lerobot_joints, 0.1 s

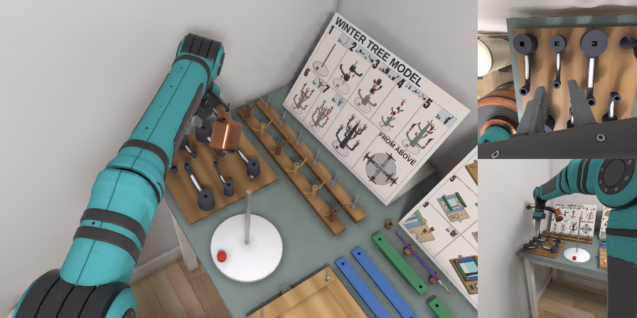R joints 13 8 92 10 79 123, 735 -114 133, 4 16 -99, 67 -73 -10, 27. Base. Camera 66 -217 925, 58 -1 -81, -2 -100 0
{"j1.pos": 12.7, "j2.pos": 8.4, "j3.pos": 92.2, "j4.pos": 9.9, "j5.pos": 79.3, "j6.pos": 123.1, "grip.pos": 25, "forward.pos": 0.0, "left.pos": 0.0, "turn_left.pos": 0.0}

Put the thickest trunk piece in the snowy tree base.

{"j1.pos": 15.0, "j2.pos": 10.7, "j3.pos": 91.4, "j4.pos": 10.4, "j5.pos": 76.5, "j6.pos": 131.0, "grip.pos": 25, "forward.pos": 0.0, "left.pos": 0.0, "turn_left.pos": 0.0}
